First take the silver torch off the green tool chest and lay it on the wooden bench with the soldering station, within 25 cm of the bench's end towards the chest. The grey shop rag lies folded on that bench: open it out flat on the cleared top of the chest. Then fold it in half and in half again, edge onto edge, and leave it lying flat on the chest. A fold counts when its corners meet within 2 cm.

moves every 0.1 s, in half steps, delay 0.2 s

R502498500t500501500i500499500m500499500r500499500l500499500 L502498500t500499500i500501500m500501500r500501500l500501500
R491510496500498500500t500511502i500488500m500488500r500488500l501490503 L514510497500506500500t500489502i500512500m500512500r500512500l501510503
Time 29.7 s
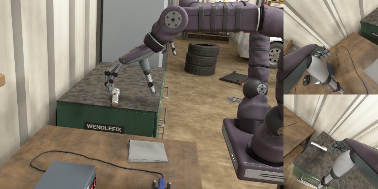C518 R527567604500600500401500512114t515476637i521609641m504609641r487610636l472611618e645518619 L496574472500600500599500488114t515524637i521391641m504391640r487390636l472389618e614520467

R461530490500496500500t500512502l501489502 L521530491500518500500t500488502l501511502
R425554484500492500500t500516501i500489500m500488500r500488500l500486501 L526554486500530500500t500484501i500511500m500512500r500512500l500514501
R403570479500490500500t500514500i500488500m500488500r500488500l500488500 L531568481500538500500t500486500i500512500m500512500r500512500l500512500
R394578475500488500500t500512500i500488500m500488500r500488500l500488500 L536576480500542500500t500488500i500512500m500512500r500512500l500512500
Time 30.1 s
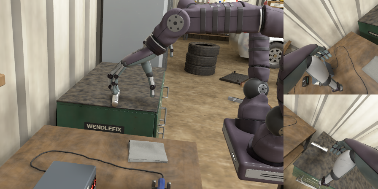C518 R524570603500600500401500510096t515487639i521598641m504598641r487599636l473600621e643518619 L498577471500600500598500482096t515513639i521402641m504402640r487401636l473400621e615520466

R392580475500488502500t500512500i500488500m500488500r500488500l500488500 L542578478500544500500t500488500i500512500m500512500r500512500l500512500
R391580473498488502500t500504500i500489500m500489500r500489500l500496500 L542580478500546500500t500489500i500512500m500512500r500512500l500512500
R391580473498490502500t500503500i500495500m500495500r500495500l500496500 L542578478500546502500t500493500i500507500m500507500r500507500l500503500
R394580475498490502500t500501500i500496500m500496500r500497500 L540578479502546500500t500492500i500505499m500502499r500504500l500501500
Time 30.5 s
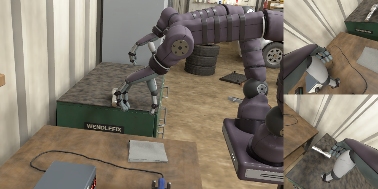C518 R503585599501600500400501503062t515504640i521581641m504581641r488582636l473583621e621520615 L505592467500600499590500456060t515494640i521419641m504419641r488419636l473419621e616520464

R396580476500490502500l500497500 L540576479502544500500t500502500i500504500m500504500r500504500l500503500
R407580480500490502500i500499500m500499500 L538572479500540500500t500502500
R423580485500492502500t500506500i500496499m500498499 L535566482500538500500t500501500
R445574492t500501500i500499500m500499500 L531556485500532500500t500495500i500503500
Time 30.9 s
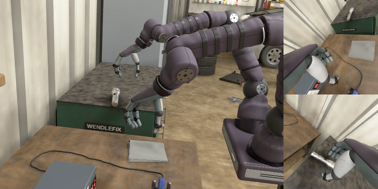C518 R487597595501600500400501497057t515505640i521577641m504578641r488579636l473581621e606525612 L510604464500600500577500436051t515491640i521425640m504424640r488424636l473422621e614521463

R463566498i500501500m500501500 L526546488500528500500t501480497i500512497m500506498
R480548500m500501500 L521532491500518500500t500501500i500501500m500501500
R490528502 Lt500505500i500496500
Li500493501m500497501
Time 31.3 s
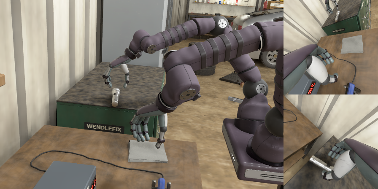C518 R477611593501600500400501495056t515507640i521577641m504578640r488579636l473581621e593533609 L515614461499600500563500422033t516480638i521434639m504429640r488425636l473423621e610523461

hold
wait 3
R504496501 L502496502
R505494503 L503496503500502500500
hold
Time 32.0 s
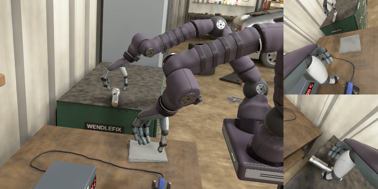C518 R476612593500600500400500495056t515506640i521578641m504577640r488579636l473581621e592534609 L516615461500600500562500422047t515489639i521427640m504427640r488425636l473423621e609523461

hold
hold
R500502500
R496520499
R489540498
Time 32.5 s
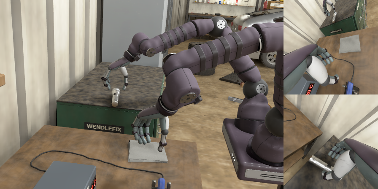C518 R477612593500600500400500495056t515506640i521578641m504577640r488579636l473581621e592533609 L516615461500600500561500421047t515489639i521427640m504426640r488425636l473423621e609523461

R490554500
R492554502
R498546500
R502536500
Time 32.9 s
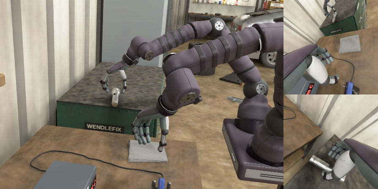C518 R475617593500600500400500495056t515506640i521578641m504577640r488579636l473581621e590535608 L516615461500600500561500421047t515489639i521427640m504426640r488425636l473423621e609523461

R504522499
hold
R502502502
hold
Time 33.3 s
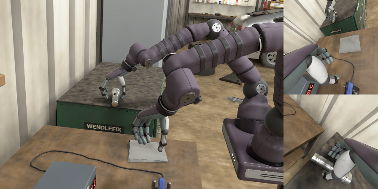C518 R475624593500600500400500495056t515506640i521578641m504577640r488579636l473581621e588537607 L516615461500600500561500421047t515489639i521427640m504426640r488425636l473423621e609523461

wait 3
R502502502
R502506502
R502510502
R502510502
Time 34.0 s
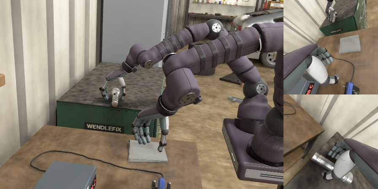C518 R475625593500600500400500495056t515506640i521578641m504577640r488579636l473581621e587537607 L516615461500600500561500421047t515489639i521427640m504426640r488425636l473423621e609523461

R502510502
R502510500
R502512500
R502512500
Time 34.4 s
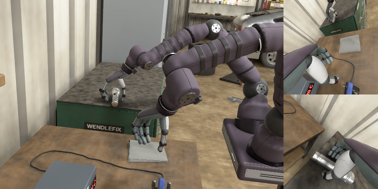C518 R475627593500600500400500495056t515506640i521578641m504577640r488579636l473581621e587537607 L516615461500600500561500421047t515489639i521427640m504426640r488425636l473423621e609523461

R502512502
R502498502
hold
hold
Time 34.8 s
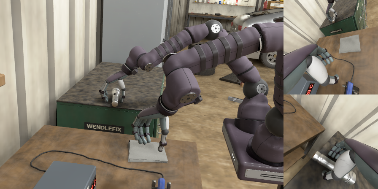C518 R474628593500600500400500495056t515506639i521577640m504577640r488579636l473581621e586538606 L516614461500600500561500421047t515489639i521427640m504426640r488425636l473423621e609523461

hold
hold
hold
Rt500509500i500491500m500491500r500490500l500491500
Rt500512500i500488500m500488500r500488500l500488500
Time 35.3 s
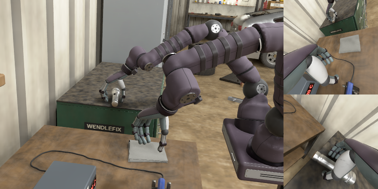C518 R474628593500600500400500495056t515506640i521577640m504577640r488579636l473581621e586538606 L516615461500600500561500421047t515489639i521427640m504426640r488425636l473423621e609523461

Ri500488500m500488500r500488500l500488500
Rt500505500i500488500m500488500r500488500l500488500
Rt500495500i500497500m500499500r500495500l500495500
Rt501511498i499493497m500499499
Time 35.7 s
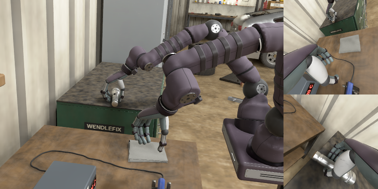C518 R474628593500600500400500495033t515517640i521565641m504565640r487565636l473568621e586538606 L516615461500600500561500421047t515489639i521427640m504426640r488425636l473423621e609523461

Rt503535490i499480492m500489496r500497500l500497500
Rt503542485i499477491m500485495r500495500l500495500
Rt502534487i499477491r500494500l500494500
Rt502536486i497473489m501486495r501493497l500493500
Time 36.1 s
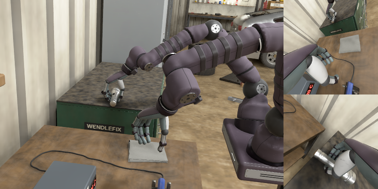C518 R475628593500600500400500495018t516525638i522559640m504558639r487559636l473561621e586538606 L516615461500600500561500421047t515489639i521427640m504426640r488425636l473423621e609523461

Rr501493497
Rl500497499
Rt501534487i504475489m501489496r500498500l500497499
Rt500531489i505479491m501491496
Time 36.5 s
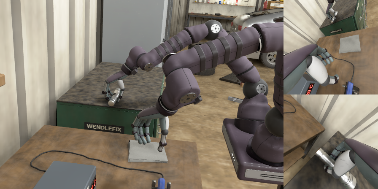C518 R474628593500600500400500495017t517525639i515558640m504556640r488554635l473554621e586538606 L516615461500600500561500421047t515489639i521427640m504427640r488425636l473423621e609523461

Rt499528490i503480492m501492496r500500501l500499500
Rt498525492i499483493m500493497r500499500
R503488495t497520494i499485494m500494497
R500462482t497518495i500486495m500495498
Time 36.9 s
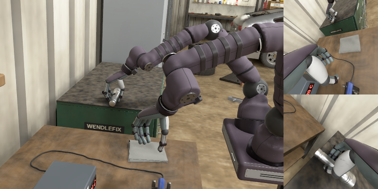C518 R475628593500600500400500495018t518524639i521557640m505556640r488555636l473552620e587538606 L516615461500600500561500421047t515489639i521427640m504426640r488425636l473423621e609523461

R497434460498498500500t497517496
R494414436t498521495i499486495
R493418415500494500500t499524493m500494497
R490446394502492500500t500525493
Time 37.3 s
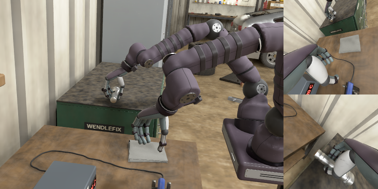C518 R474622589500600499400500494019t516521639i522555640m505555640r487556637l473553620e587537606 L516615461500600500561500421047t515489639i521427640m504426640r488425636l473423621e609523461

R490480381502490500500
R492512375500490500500t501526492i499486494r500497499
R497532376500490500500
R502542379500490502500
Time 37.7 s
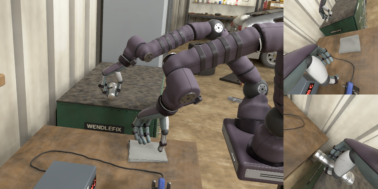C518 R472614571500600500401500490019t515522639i521555640m504555640r487556637l473553620e586536600 L516615461500600500561500421047t515489639i521427640m504426640r488425636l473423621e609523461

R503548378500490502500i498485494m500494497
R504548380500490502500
R504550380500490500500
R502550381500490500500
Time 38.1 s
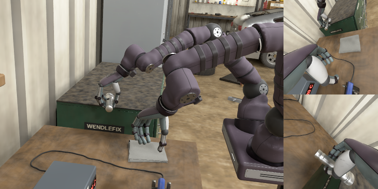C518 R471621550500600500401500484018t516522639i521556640m504555640r487556637l473553620e582540589 L516615461500600500561500421047t515489639i521427640m504426640r488425636l473423621e609523461

R500556389500492500500
R492564412e469554445
R484570438500496502500
R478572466
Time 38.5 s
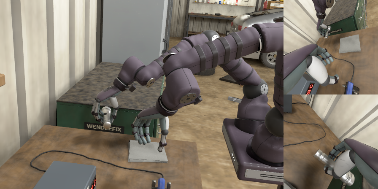C518 R471632528501600500402501478018t516522639i520556640m504555640r487556637l473553620e576549575 L516615461500600500561500421047t515489639i521427640m504426640r488425636l473423621e609523461

R478566482
R482554492
R487538495
R493520497
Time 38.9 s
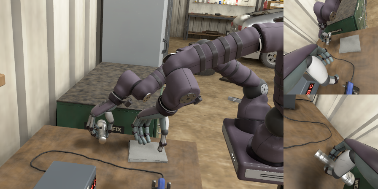C518 R467643523500600500403501477018t516522639i520556640m504555640r487556637l473553620e572556571 L516615461500600500561500421047t515489639i521427640m504426640r488425636l473423621e609523461

hold
R500498502
hold
hold
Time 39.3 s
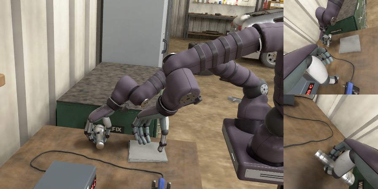C518 R465647523500600500403500477018t516522639i520556640m504555640r487556637l473553620e570560569 L516615461500600500561500421047t515489639i521427640m504426640r488425636l473423621e610523461

R502498502
R502502502
R502506502
R502508502
R502510502
R502510502t500525493i499484493m500493497l501500500
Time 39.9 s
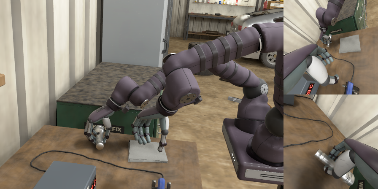C518 R465648523500600500403500477018t516522639i520556640m504555640r487556637l473553620e570561569 L516615461500600500561500421047t515489639i521427640m504426640r488425636l473423621e609523461

R502510502
R503512503
R503512503t500524494
R503496503
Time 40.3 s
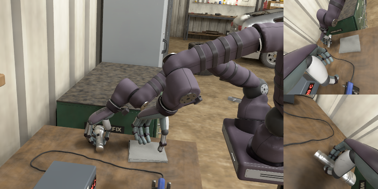C518 R465650522500600500403500477018t516522639i520556640m504555640r487555636l473553620e570562568 L516615461500600500561500421047t515489639i521427640m504426640r488425636l473423621e609523461

hold
hold
hold
Rt500525493m500494497l499500500
